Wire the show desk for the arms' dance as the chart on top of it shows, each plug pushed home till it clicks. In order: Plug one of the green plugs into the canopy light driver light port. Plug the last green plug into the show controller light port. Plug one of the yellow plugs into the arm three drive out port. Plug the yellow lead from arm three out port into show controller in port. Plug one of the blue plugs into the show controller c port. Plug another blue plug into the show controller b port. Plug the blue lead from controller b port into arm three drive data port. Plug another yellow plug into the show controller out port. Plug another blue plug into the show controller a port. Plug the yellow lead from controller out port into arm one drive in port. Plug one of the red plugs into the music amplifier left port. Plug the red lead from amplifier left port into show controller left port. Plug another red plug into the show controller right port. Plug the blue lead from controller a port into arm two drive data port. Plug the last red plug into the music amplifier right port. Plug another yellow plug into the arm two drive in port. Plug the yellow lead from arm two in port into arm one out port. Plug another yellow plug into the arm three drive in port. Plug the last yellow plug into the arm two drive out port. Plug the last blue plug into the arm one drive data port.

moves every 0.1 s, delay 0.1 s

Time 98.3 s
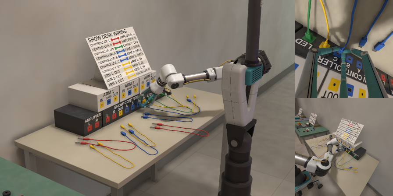C521 R494728821449580530448499414007t500479698i501502698m494502700e623667805

R495498502
R495499503t500521493i474484485m530484483
R494499503t500524492i470482482m534482481
R494499504t500526491i467480480m537480478
R494498503t500528490i465479478m538479477
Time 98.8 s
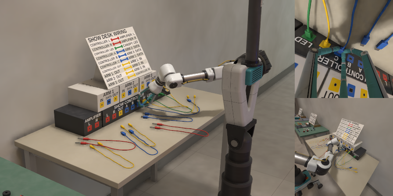C521 R492728822449580530448499414006t500479698i501502698m495502700e621667805

R493498504
R492499505t500527490
R491499505
R491499506501499500500
R490499506
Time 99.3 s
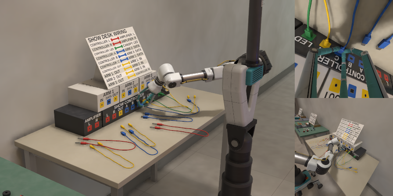C521 R491727823449580530448499415006t500480698i501502699m495502700e619667804

R491499505
R490499506
R490499506
hold
hold
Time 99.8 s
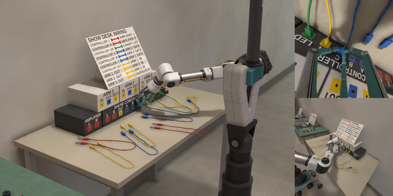C521 R490727824450581530448500414006t500480697i503502699m497502699e618667804

hold
R494499503
R497499501
R500499499
R502499498
hold
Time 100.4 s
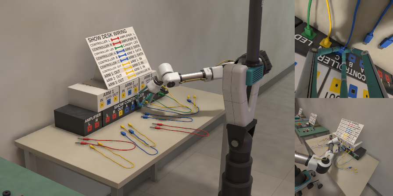C521 R491727824449581530448500414006t500479697i503502699m496502699e619667804

R501499498
R500499498500500500500
hold
hold
Rt500496500i495496498m505498498
Rt500488500i503501501m498501500
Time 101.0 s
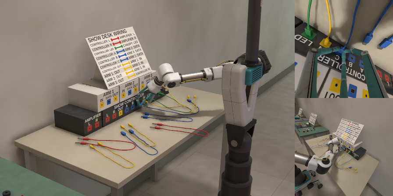C521 R491727824449580530449500414006t500479697i502502699m496502699e619667804

Rt500489500
Rt500488500
Rt500495501
Rt500499502
Rt500502501i501499500
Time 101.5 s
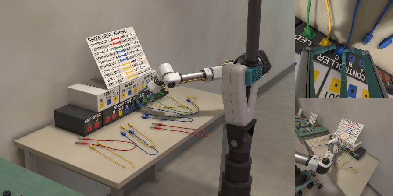C521 R491727824449580530449500414021t500463698i505504700m493503700e619667804

Rt500502500i501499499
Rm501500500
Ri501499499m502500499
Ri501498500m503499499
Ri500498501m501499500
hold
Ri499498501
R503496497i498498500
R507491493
R513486487500498500500i498499499
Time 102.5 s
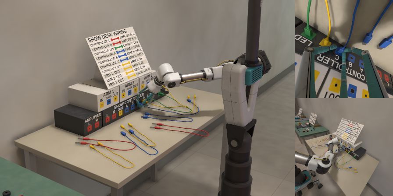C521 R491727823449581530449500414019t500466699i506503700m494503700e619667804

R519482480500494500500i498499498
R521484475500488500500i499500498
R520490473500482500500t500499500i500501499
R517498473500479500500i501501500
R515503473500477499500t500499501e525487504
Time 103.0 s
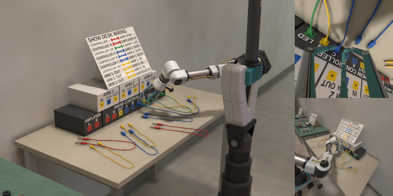C521 R498722815445580523461500408019t500465699i505503699m494503700e630663807

R513506473500479499500e521489503
R511506475500484499500e516491502
R509505480499490500500
hold
hold
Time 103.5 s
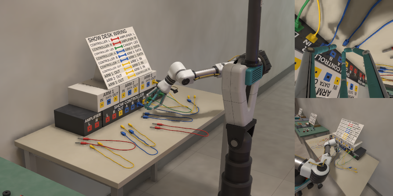C521 R503724805442581510484500401020t500464700i506503699m494503700e636660807

R501499497500499500500
R500499498
hold
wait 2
R500504498500501500500
R500510498
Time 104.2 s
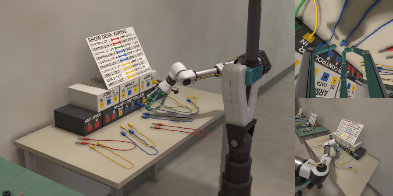C521 R503725804442581509485500401020t500464700i506503699m494503700e636660807

R500516498500502500500
R500519499500502500500
R500518499
R501517499
R500512498501501500500
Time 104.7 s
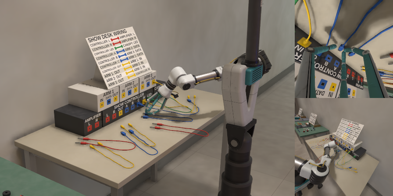C521 R503732804442581510483500402020t500464700i506503699m494503700e635664806

R500509499
R500505498
Ri501501502
R500503499i503501504
Ri504501504
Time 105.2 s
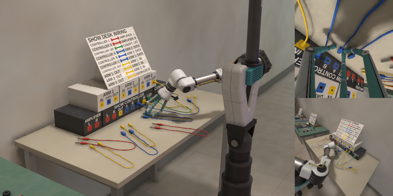C521 R503734804442581511482500402019t500464700i503502699m493503700e635665806

Ri508501504
Ri511502503
Rt500505500i500499500m506498499
hold
Rt500505500
Rt500505500
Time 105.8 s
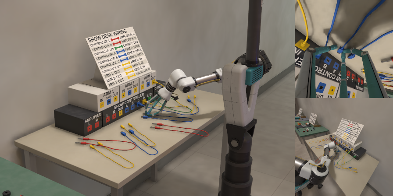C521 R503734804442581511482501402015t500469700i502502699m493502701e635665806

Rt500505500
Rt500505500
Rt500505500
Rt500506500
Rt500506500
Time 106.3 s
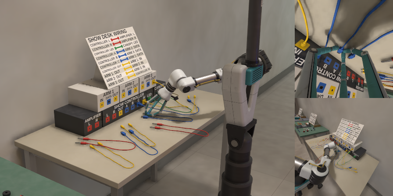C521 R503734804442581511482501402011t500475700i502502699m493502701e635665806

Rt500505498i495496498m510496496
Rt500516494i481488490m524488488
Rt500526490i469481481m536481479
Rt500529489i466479478m540479475
Rm540479476
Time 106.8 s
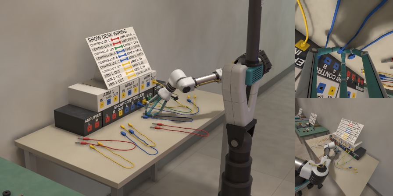C521 R503735804442581511482501402007t500479698i500502698m494502700e635665806

R501499497
R501493497
R500485497499502500500
R498475497499506500500t500523492i470481482m537481479
R494474495500512500500t500518495i477484487m530485484
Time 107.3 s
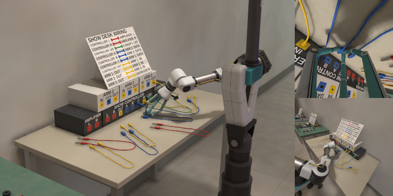C521 R503732804442581511481500402007t500479697i500502698m494502700e635665806

R489479492500517500500
R482488491500521500500
R478495494500523501500
R477500498500520501500
R480502504501514501500
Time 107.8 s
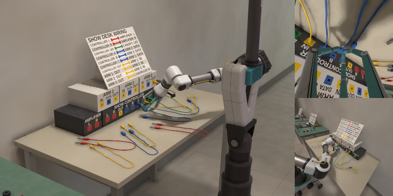C521 R497726803447581525457499410007t500479698i500502698m494502700e627668805

R486502505
R492501504501503500500
hold
hold
hold
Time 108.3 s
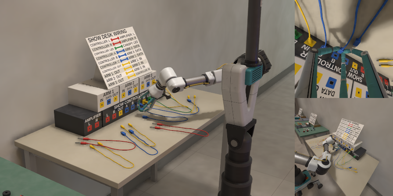C521 R493727805449580530449500414007t500479698i500502698m494502700e619671803

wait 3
R497499501
R494499503500499500500
R490498506
R489498507500498500500
R489498507500498500500
R490499507
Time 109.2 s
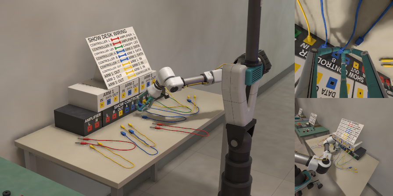C521 R490727807449580530450500414007t500479698i500502698m494502700e617671802

R491499506
R492499504
R494499503
R495498502
R496498502
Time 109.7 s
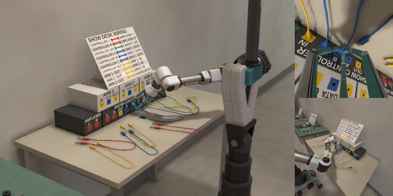C521 R486728809448581529451500413007t500479698i500502698m494502700e614671802

R495498502
R495499502
R495499502
R494499503t500522493i473483484m533483482
R494498503t500525492i469481482m537481479
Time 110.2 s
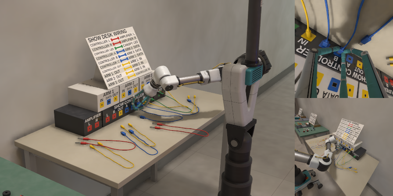C521 R485728810448581529451500413007t500479698i501502698m494502700e613671802

R494498503t500528490i466479479m540479476
R493498504
R492499504t500527490
R491498505
R490498505
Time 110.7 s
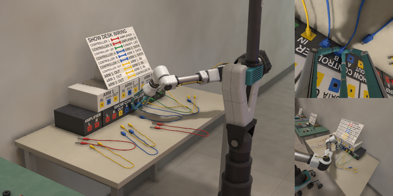C521 R484728811449581529450500413006t500479697i501502698m495502700e611670801

R490499506501499500500
R491498505
R490499506e495496501
R490499506
hold
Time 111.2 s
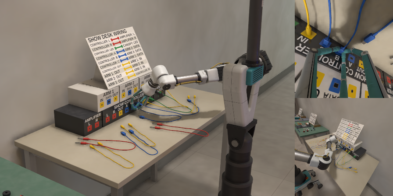C521 R482727812449581529451500413006t500479697i502502698m496502700e609670802

hold
Rm537479477
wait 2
R494499503
R497499501
R500499499i464479478
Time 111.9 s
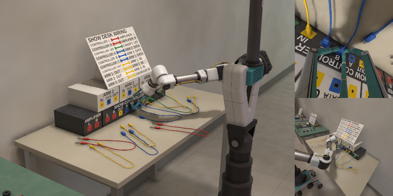C521 R482727812449581529450500413006t500479697i503502698m497502699e609669802

R502499497
hold
hold
hold
Rt500496499i496497498m506497496
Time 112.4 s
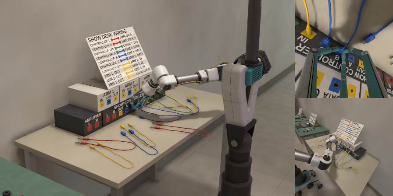C521 R483727812448581529451500413006t500479697i502502698m496501700e610670802

Rt500489500i503501501m499502500
Rt500488500m499502500
Rt500486501i502501501
Rt500494501
Rt500500501
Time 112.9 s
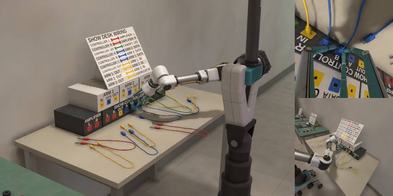C521 R483727812448581529451500413022t500462698i505503700m494503700e611670802

Rt500503501
Rt500502501
hold
Rt500501500i500499500
hold
Ri501498500
Ri501498499
Ri500498499
R503497497
R506492494
R511487489
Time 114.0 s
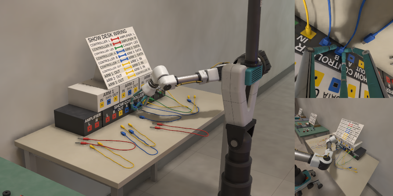C521 R483727811448581529451500413019t500465699i506503699m494503700e611669802

R515483483i499499500
R518484475
R520490467i499501500
R519497462499500500500t500499500i500501500
R517503462
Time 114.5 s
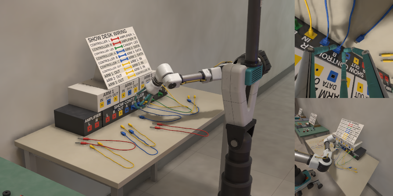C521 R489722805448580529451500413019t500465699i506502699m494503700e615669803

R514506467
R510506473
R506504481500500499500
R504502488
hold
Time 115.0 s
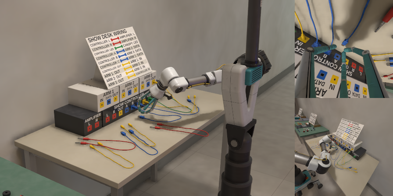C521 R494725792448581529451500413020t500465699i506503699m494503700e617672802

hold
hold
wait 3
R499504499500501500500
R499510499500502500500
R499516499500503500500
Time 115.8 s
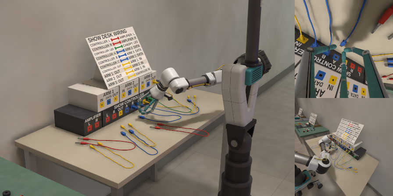C521 R495725791449581529451500413020t500465699i506503699m494503700e617672802

R499519499501503500500
R500519498
R500517499
R500513499500501501500
R500509499
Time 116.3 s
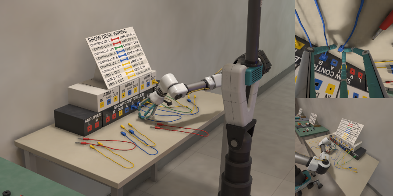C521 R494734792450581531448500415020t500465699i506503699m494503700e616677800

R500505499
Ri502502502
R500503500t500500501i505503504
Rt500499501i507504504
Rt500499501i509505504
Ri512506504
Rt500505500i499499501m505498499
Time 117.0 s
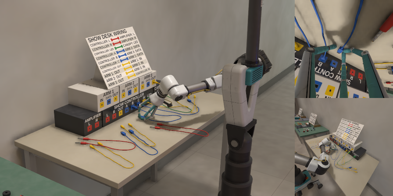C521 R494734791449580531448500415019t500465700i503502699m493504700e616677799

R500503499500500499500
Rt500506499m505498499
Rt500506500
hold
Rt500505500
Rt500505500
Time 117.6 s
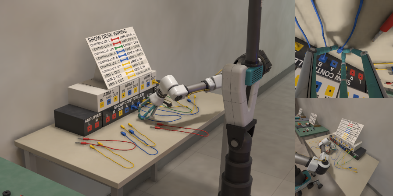C521 R494734791450581531447500415013t500472700i502501700m492503701e616677799

Rt500505500
Rt500501500
Rt500511497i487492494m517492493
Rt500522492i474484485m531484484
Rt500530488i464479476m540479475
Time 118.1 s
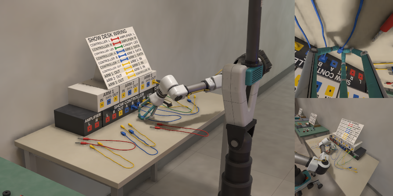C521 R494734792450581531447500415008t500476699i501501699m493502701e616677799

Ri465479477
Rt500527491
R501498498e502496503
R501493498e501493504
R501484500
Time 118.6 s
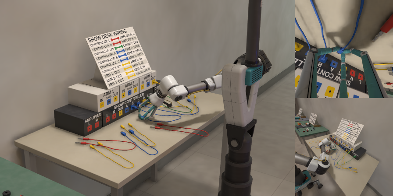C521 R494734791450581531447500415007t500479697i500502698m493501700e616677800

R503474503t500519494i474483485m532484483
R507467510t500517495i476484486m530485484
R513464519
R519463529t500518495
R523462537
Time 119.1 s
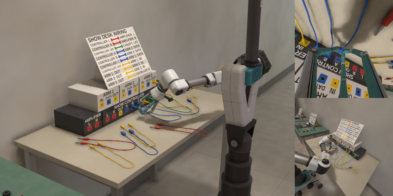C521 R496726794450581531448500415007t500478698i500501698m493501700e618672802

R527463541
R528464544
R529466546500499501500
R530470547
R530473548
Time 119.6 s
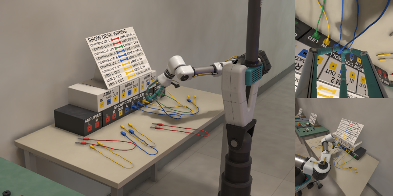C521 R507710813449581530448500415007t500478698i500501698m493501700e635659808

R529477547
R524482543
R516487538
R506492531
R496497522
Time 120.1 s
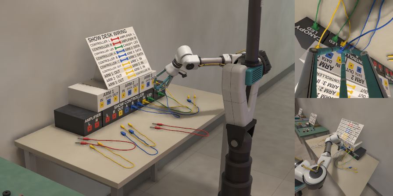C521 R517703831449580530448499414007t500478698i500501698m493501700e645652808

R492499512e495499501
Re495498501
hold
R500499499
hold
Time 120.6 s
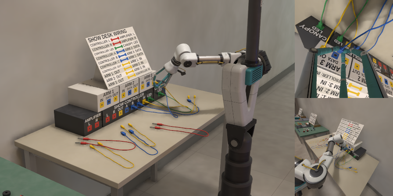C521 R515702837449580530448499414007t500478698i500501698m493501700e643651809

hold
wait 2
R497498500
R494498503500499500500
R491498505500498500500
R489498506500497500500
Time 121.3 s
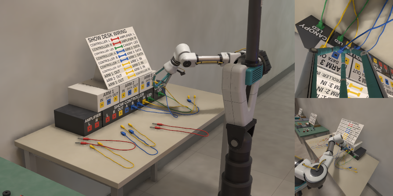C521 R514702838449580530449499414007t500478698i500501698m493501700e642652809

R489498507
R489498507501498500500
R491499505
R492499503
R495499503
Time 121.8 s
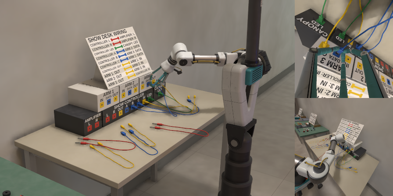C521 R509702841448580529451500413007t500478698i500501698m493501700e638652809

R495498503500500500500
R496498502
R495498502
R495498502
R494498502t500522493i472483483m533484481
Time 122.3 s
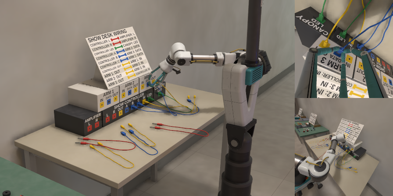C521 R508702842448581528451499413007t500478698i500501699m494501700e636653809

R494498503t500524492i468481481m536482479
R494498503t500527490i465479478m540480476
R493498503
R492498504
R491498504t500526491
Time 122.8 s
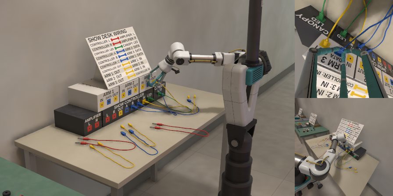C521 R506702843448581528451499413006t500479697i500502699m494502700e634653809

R491498505m539479476
R491499504
R491498504
R489498505
R488498505
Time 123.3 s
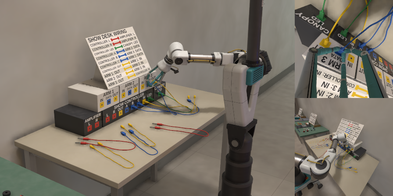C521 R505702844449581528451499413006t500479697i502502699m495502700e632653809

R489498505
hold
hold
R493499502
R496499500
R499499498
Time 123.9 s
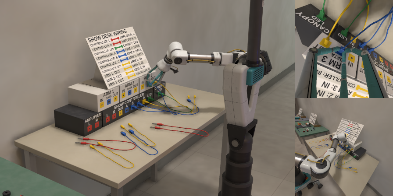C521 R505702844449581529451499413006t500479697i503502699m497502699e631653809

R501499496
hold
hold
hold
R499498498500499500500t500496500i493496497m505498498
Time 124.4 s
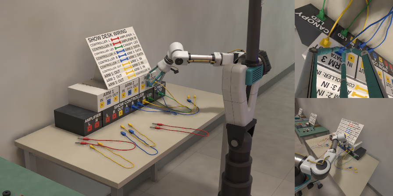C521 R505702844448581529451500413006t500479697i502502699m496501699e633653809

Rt500488500i503502501m498502500
Rt500488500m499502500
Rt500488500
R501499498t500496501
Rt500500502
hold
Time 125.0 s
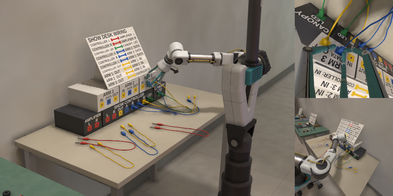C521 R505702844448581528452499412021t500463698i506503700m494503700e633653809

hold
hold
R504494495
R508489490
R511483481500501500500
R511481472500502500500
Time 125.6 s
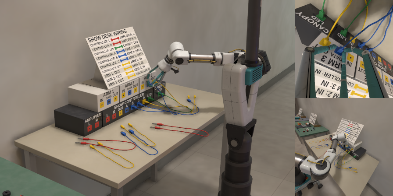C521 R506701842448581528452499412020t500465699i506503700m494503700e635652809

R502486460500503499500
R491493449500505498500
R480501441500507497500e466510499
R474506439501509497500e457511498
R472510438501510496500e449514495
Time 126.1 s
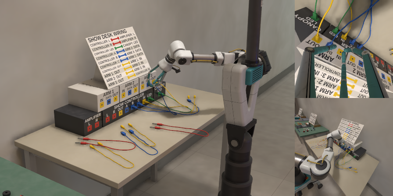C521 R506697827451581531447500415020t500465699i506503700m494503700e632653809

R472512439501510496500
R472516439501510496500
R472519440501511496500
R473522441501511496500
R473523442501511497500
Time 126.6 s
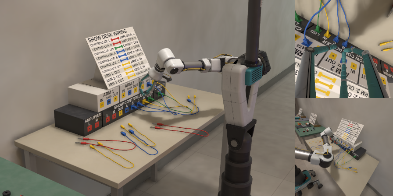C521 R494704801461583539435505425020t500465699i506503700m494503700e603662803

R474526443501511497500
R475528444501511497500
R476529446500510497500
R477529449500508497500e455516465
R480527454500507498500e463513468
